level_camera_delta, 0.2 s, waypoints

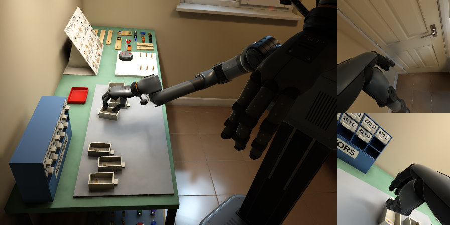R -183 716 937, -39 92 2, -92 -39 5, 20, tips 17 29 123, 25 65 125, 6 65 124, -13 40 67. L 160 232 303, 0 100 0, 75 0 66, 96, tips 17 13 122, 29 -106 123, 6 -107 125, -18 -107 121. Camera 812, 6 61 79, 99 -11 0

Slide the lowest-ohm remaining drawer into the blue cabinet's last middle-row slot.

R520508550500494486501t500500500i500501500r500500500 L500500500
